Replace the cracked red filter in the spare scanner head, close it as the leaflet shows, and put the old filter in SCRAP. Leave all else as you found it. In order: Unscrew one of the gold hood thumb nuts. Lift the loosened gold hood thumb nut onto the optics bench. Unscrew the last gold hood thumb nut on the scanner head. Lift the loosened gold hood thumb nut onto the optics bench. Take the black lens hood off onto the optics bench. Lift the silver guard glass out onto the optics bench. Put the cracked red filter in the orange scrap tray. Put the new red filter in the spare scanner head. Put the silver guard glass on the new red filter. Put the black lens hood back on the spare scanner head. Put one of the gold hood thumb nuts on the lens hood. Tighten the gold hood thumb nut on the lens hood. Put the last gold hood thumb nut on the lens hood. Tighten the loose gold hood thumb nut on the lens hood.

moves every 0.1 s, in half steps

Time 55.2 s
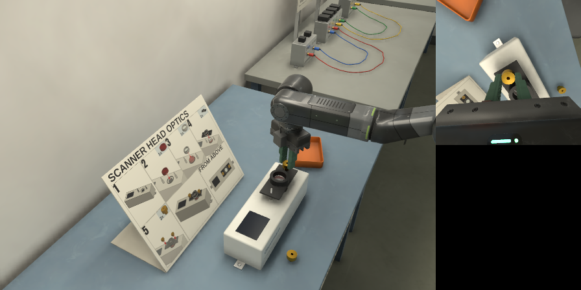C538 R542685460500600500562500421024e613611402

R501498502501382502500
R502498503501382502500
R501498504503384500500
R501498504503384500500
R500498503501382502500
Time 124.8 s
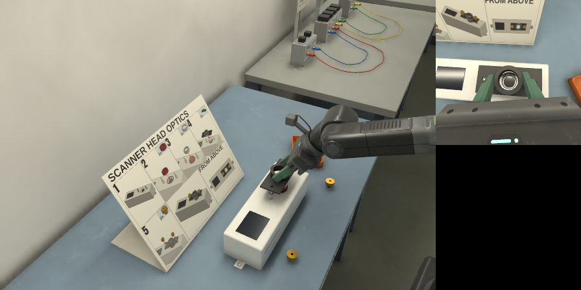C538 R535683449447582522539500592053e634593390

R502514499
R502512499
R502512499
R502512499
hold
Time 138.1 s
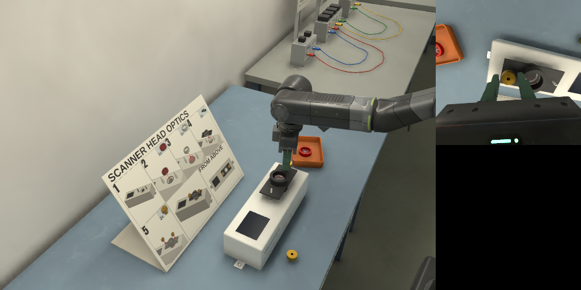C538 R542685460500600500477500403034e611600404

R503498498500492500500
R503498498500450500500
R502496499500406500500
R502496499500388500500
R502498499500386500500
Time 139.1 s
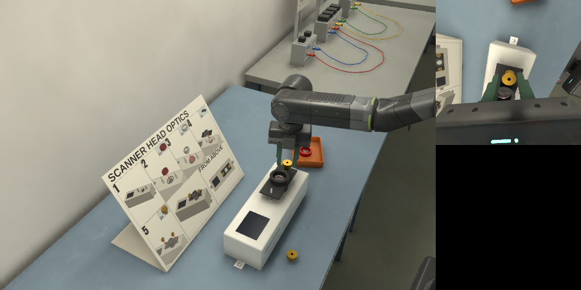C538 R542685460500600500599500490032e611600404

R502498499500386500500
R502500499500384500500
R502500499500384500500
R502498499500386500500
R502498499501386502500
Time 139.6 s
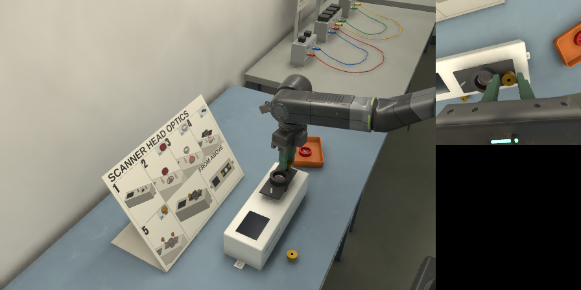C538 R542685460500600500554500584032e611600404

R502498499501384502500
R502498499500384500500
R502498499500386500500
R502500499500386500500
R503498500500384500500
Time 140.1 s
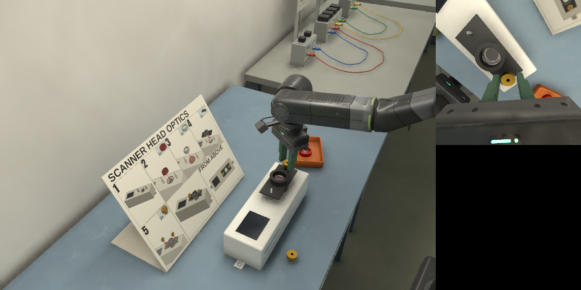C538 R542685460500600500449500586032e611600404

R503498500500384500500
R502498499500386500500
R502498499501386502500
R502498499501386502500
R502498499500384500500
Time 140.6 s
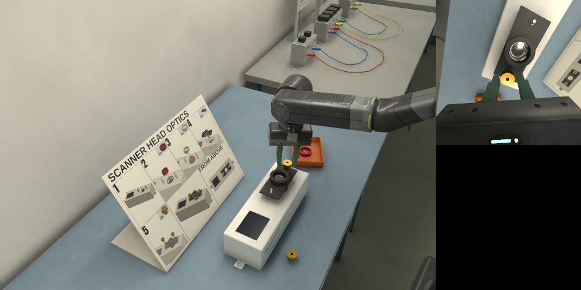C538 R542685460500600500400500493032e611600404

R502500499500384500500
R502500499500394500468
R502498499500434500500
R502498499
hold
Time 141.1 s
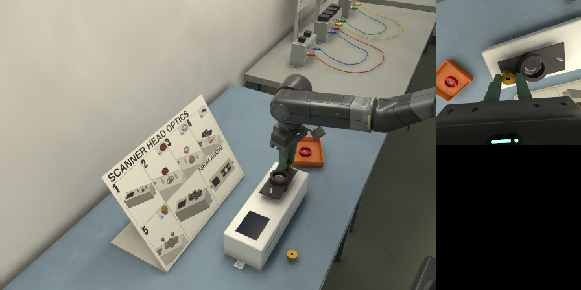C538 R542685460500600500431500428026e611600404

hold
hold
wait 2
R500498497500548500500
R500498497500598500500
R500498497500616500500
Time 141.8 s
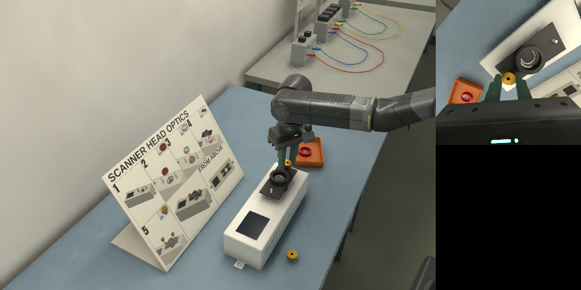C538 R542685460500600500406500467026e611600404

R500498497500616500500
R500498497500616500500
R499498496500618500500
R498498497500618500500
R498498497500616500500
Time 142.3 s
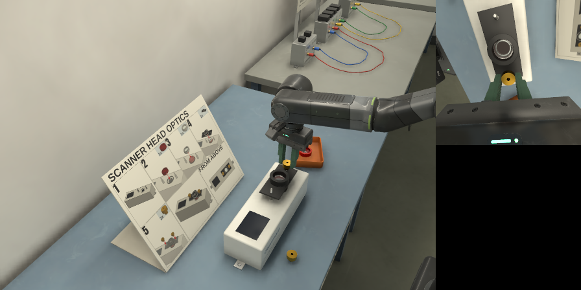C538 R543685460500600500428501569025e611600404

R499498498501616502500
R499498498501618502500
R499498498500618500500
R499498498500618500500
R499498498501616502500
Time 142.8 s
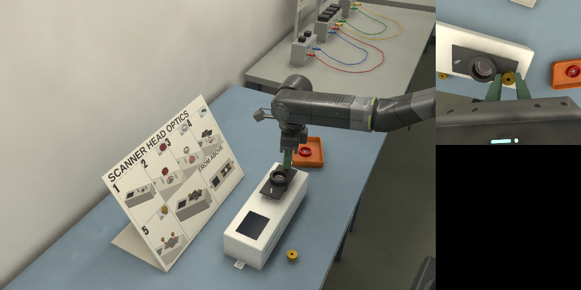C538 R543685460500600500530500595024e611600404

R499498498501616502500
R499498498500618500500
R499498498500618500500
R499498498500616500500
R499498498500616500500
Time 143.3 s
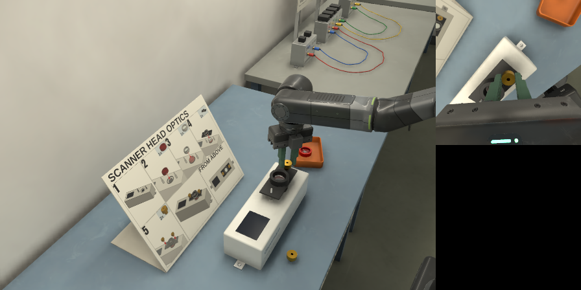C538 R543685460500600499599500517024e611600404

R499498498500618500500
R499498498500618500500
R499498498500618500500
R499498498500618500500
R499498498500616500500
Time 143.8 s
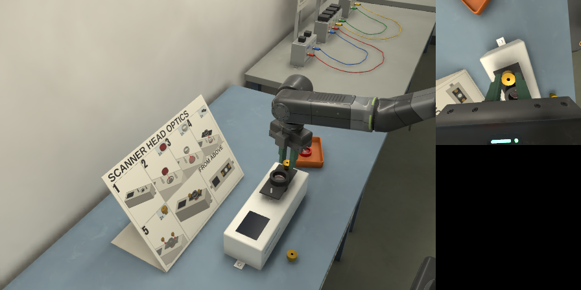C538 R543685460500600500559500419024e612600404

R499498498500616500500
R499498498500618500500
R499498498500610500510
R499498498500568500508
R499498498500524500500
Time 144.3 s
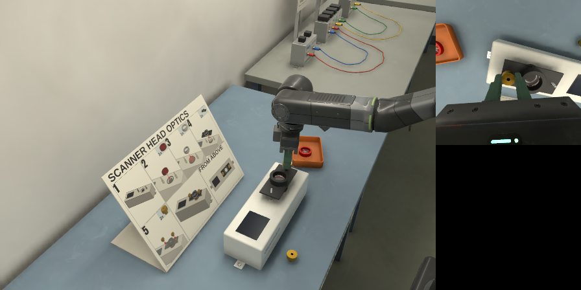C538 R542685460500600500478500402030e612600404

hold
R502498499500492500500
R503498500500452500500
R503498500500408500500
R502498499500388500500
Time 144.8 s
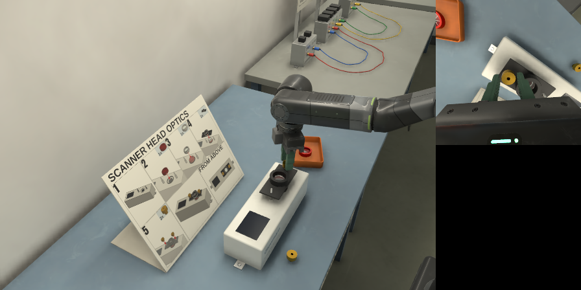C538 R542685460500600500525500403032e611600404

R502498499500386500500
R502498499500386500500
R502498499500384500500
R502498499498384501500
R502498499498386501500
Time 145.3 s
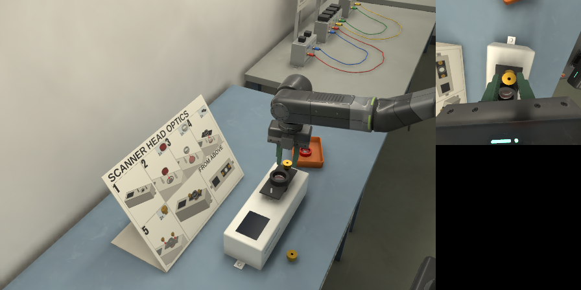C538 R542685460500600500598500479032e611600404

R503500500500386500500
R502500499500384500500
R502498499500384500500
R502498499501386502500
R502498499500386500500
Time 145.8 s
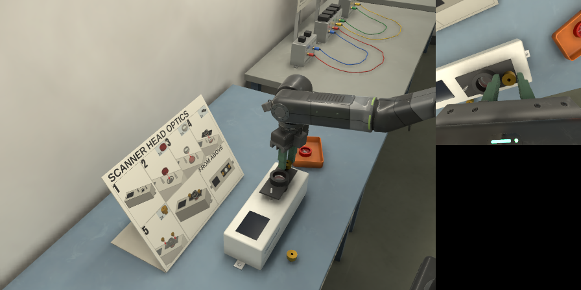C538 R542685460500600500563500578032e611600404

R502498499500384500500
R502498499500384500500
R503498500500386500500
R502498499500386500500
R502500499500384500500
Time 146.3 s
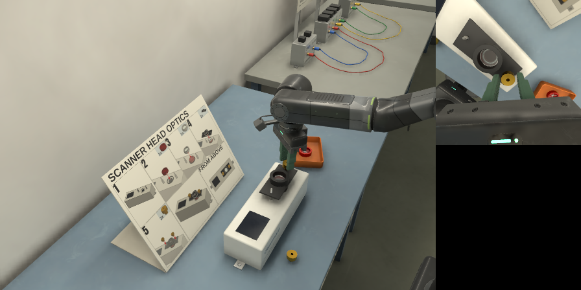C538 R542685460500600500459500591032e611600404

R502500499501384502500
R502498499501386502500
R502498499500386500500
R502498499500384500500
R503498500500384500500
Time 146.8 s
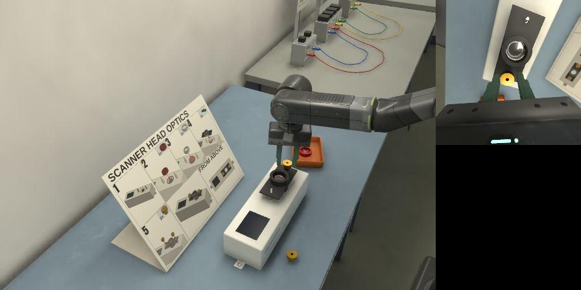C538 R542685460500600500400500504032e611600404

R503498500500386500500
R502498499500386500500
R502498499500394500468
R502498499500434500500
hold
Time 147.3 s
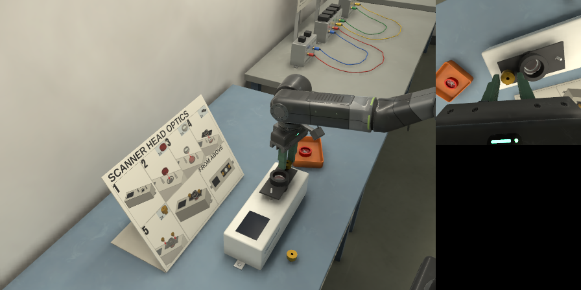C538 R542685460501600500431500428032e611600404

R502500499500496503500
hold
R500500497500500500500
hold
hold
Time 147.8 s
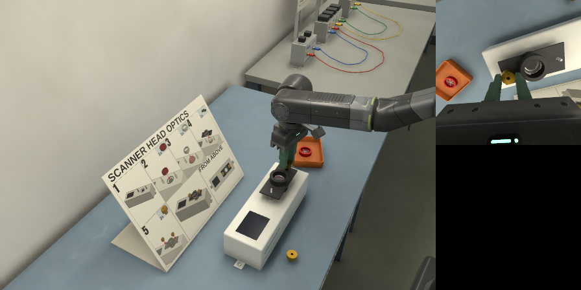C538 R542685460500600500431500427026e611600404

R500500497500550500500
R500500497500598500500
R500500497500614500500
R500500497500616500500
R500500497500618500500
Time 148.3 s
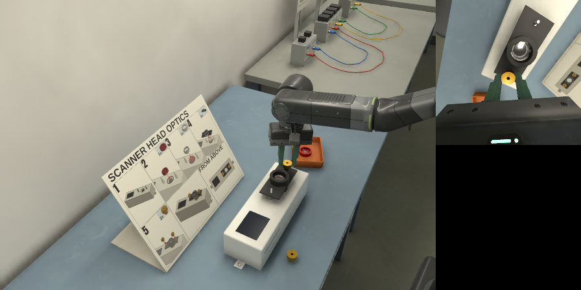C538 R543685460500600500401500510026e612600404

R499500496500618500500
R499498496500616500500
R498498497500616500500
R498498497498618501500
R496500498498618501500
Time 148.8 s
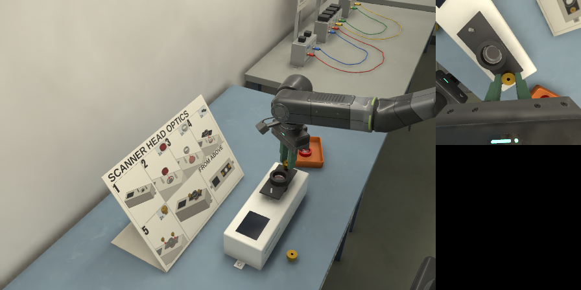C538 R542685460500600500465500594024e611600404

R500500500500616500500
R499500498501616502500
R499498498500616500500
R499498498500616500500
R499498498501616502500
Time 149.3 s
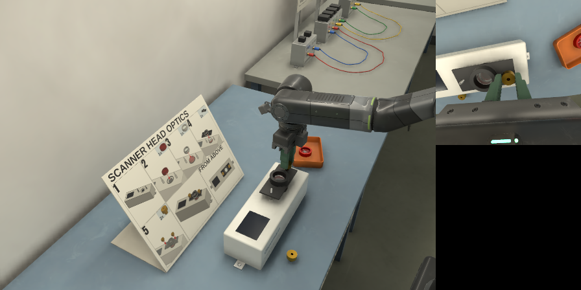C538 R542685460501600500568500573024e611600404

R499498498501616502500
R499498498501616502500
R499498498500616500500
R499498498500616500500
R499498498501616502500
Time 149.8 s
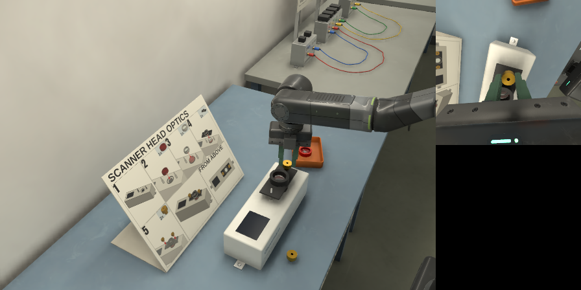C538 R543685460500600500596500472024e611600404

R499498498501616502500
R499498498500616500500
R499498498500616500500
R499498498501616502500
R499498498501616502500
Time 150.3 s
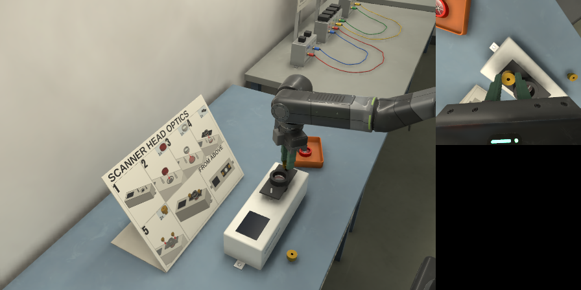C538 R543685460500600500518500402024e611600404

R499498498501608502510
R497498500501566502508
R497498500500522500500
hold
R499498498501500502500
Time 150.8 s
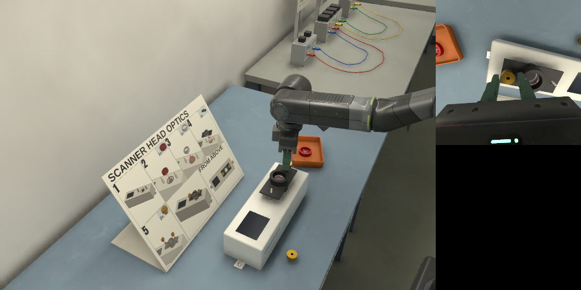C538 R542685460500600500478500403034e611600404

hold
R503498500500492500500
R503498500500452500500
R502498499500408500500
R502498499500388500500
